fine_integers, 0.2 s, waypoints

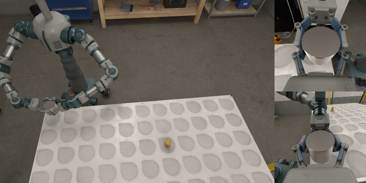R 508 121 135, -17 97 -16, 98 18 0, 77. L 511 108 97, 16 -89 -43, -98 -18 0, 77. Base. Camera 986 808 1167, -57 -10 -82, -19 98 1
50809,12132,13469,-11880,-14156,-10030,7678,51057,10790,9705,16872,-14042,10664,7700,0,0,0

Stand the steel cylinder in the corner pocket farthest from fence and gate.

50717,12508,13831,-11795,-14133,-10090,5997,50922,10985,10068,16760,-13971,10740,5997,-11,32,2
